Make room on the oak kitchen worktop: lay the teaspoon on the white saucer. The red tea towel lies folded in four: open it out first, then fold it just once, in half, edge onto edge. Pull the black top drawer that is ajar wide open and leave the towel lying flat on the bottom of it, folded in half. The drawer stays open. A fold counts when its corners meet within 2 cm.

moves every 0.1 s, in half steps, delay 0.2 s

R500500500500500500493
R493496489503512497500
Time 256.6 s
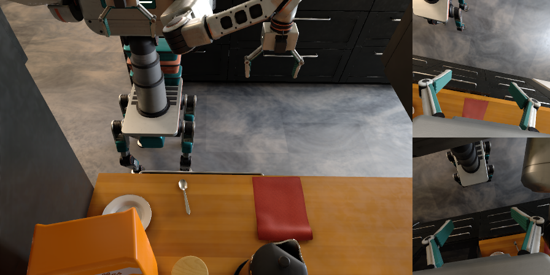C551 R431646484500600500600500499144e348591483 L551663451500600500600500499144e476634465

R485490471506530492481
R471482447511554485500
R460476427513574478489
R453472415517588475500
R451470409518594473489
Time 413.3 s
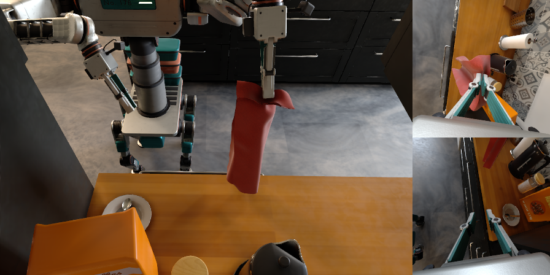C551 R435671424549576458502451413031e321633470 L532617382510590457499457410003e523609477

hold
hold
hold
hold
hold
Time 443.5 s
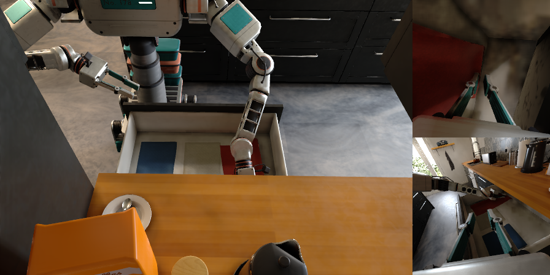C551 R428688461590536476473502404036e288679496 L540761372513549414499413451018e554689501

L504462600527502502504
L503462616531502501500
L503462625535502502504e569414555
L502466627537502501500e561418555
L501468625537502501508e552424553
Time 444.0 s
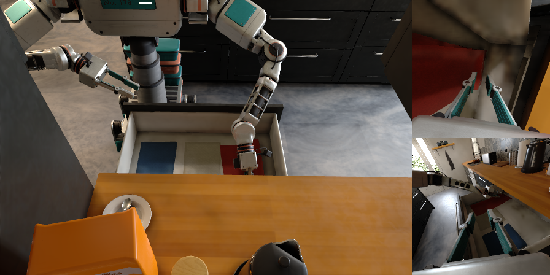C551 R428688461590536476473502404036e288679496 L540754386512558420499419441027e565679508

L501476621542502502500
L500482617546502503508
L499488613550502504500
L498490612552502504508
L498492612552502504500
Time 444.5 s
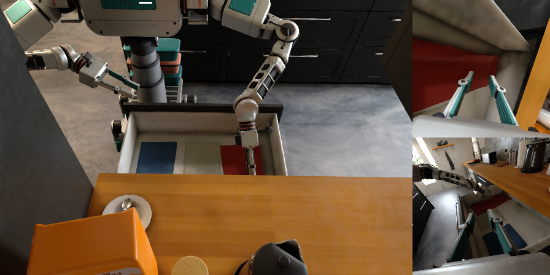C551 R428688461590536476473502404036e288679496 L541748412511578438499438421047e576664519

L498494610552502504505
L495500606552502504500
L495506600552502502500
L495518590552502502500
L494526578550502502500
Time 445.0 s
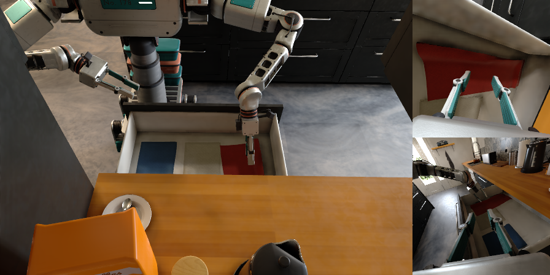C551 R428688461590536476473502404036e288679496 L541747431509593464499464407060e578659522

L495530563544500502500
L496526550537500501500
L497518532
L500508516515500501500
L499504506
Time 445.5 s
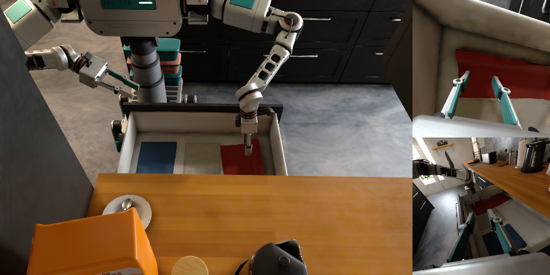C551 R428688461590536476473502404036e288679496 L541751446508599493498494400060e576659519

hold
hold
hold
L498514500500500498500
L496530501
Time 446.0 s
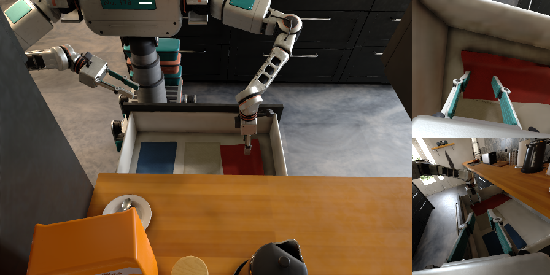C551 R428688461590536476473502404036e288679496 L540752448508600500498500400060e576660517

L495544503499500496500e493508487
L497550503501500494500e490512484
L497548505
L497544503
L497532503499500496500
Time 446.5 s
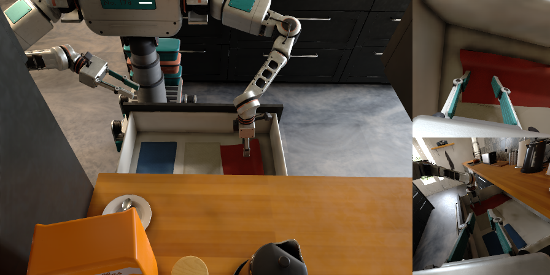C551 R428688461590536476473502404036e288679496 L540759449511599500498500400060e574662515

hold
hold
hold
hold
hold
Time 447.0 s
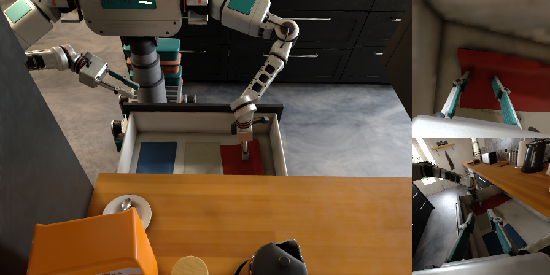C551 R428688461590536476473502404036e288679497 L539763449512599499498500400060e573664514

L500504500
L500508500
L500512500
L500512500
L500512500
L502512500
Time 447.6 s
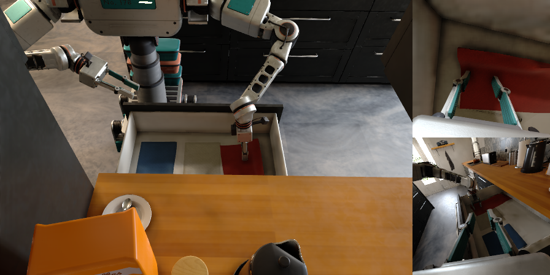C551 R428688461590536476473502404036e288679497 L539764449512599500498500400060e573664514

L502514500
L500500500
hold
hold
hold
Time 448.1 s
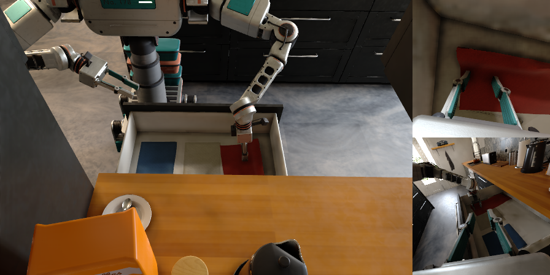C551 R428688461590536476473502404036e288679497 L539765449512599500498500400060e573665513

hold
hold
L502500500
L510500500500502500500
L518500500500504500500
L527500500500508500500
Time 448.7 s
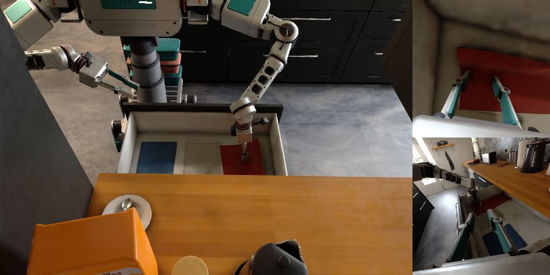C551 R428688461590536476473502404036e288679496 L539765449512599500498500400060e573665513

L531500499500508500500
L531500499500510500500
L530498497500508500500
L531498499500508500500
L531500499500508500500
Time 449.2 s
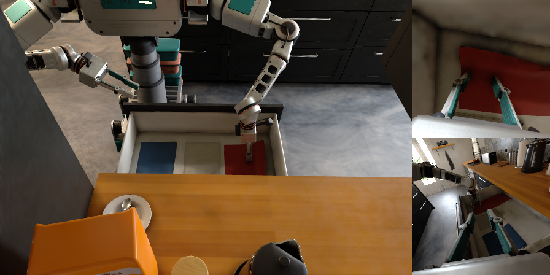C551 R428688461590536476473502404036e288679497 L544765449512599499494500400060e574664515

L531500499500510500500
L529502499
L522502499499506502500
hold
L506500501500502500500
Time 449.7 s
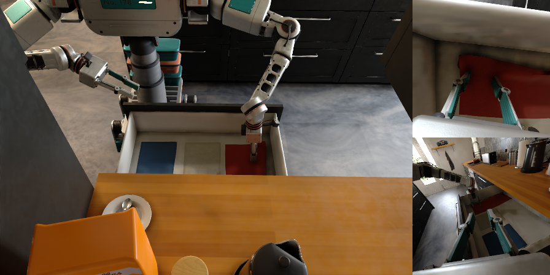C551 R428688461590536476473502404036e288679497 L550765448512599499488500401060e575663517

hold
hold
L500500500
hold
hold
L500504500
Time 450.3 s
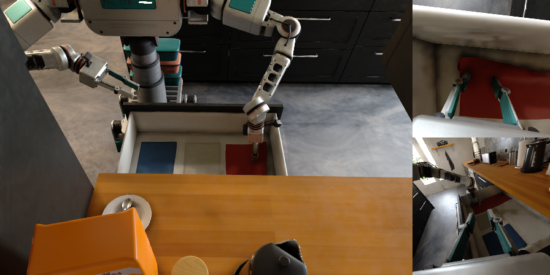C551 R428688461590536476473502404036e288679497 L551765448512599498487500401060e575663518

L500506500
L496506509
L490504519500498500500
L484504529500496500500
L482504535500494500500
L480504536500492500500
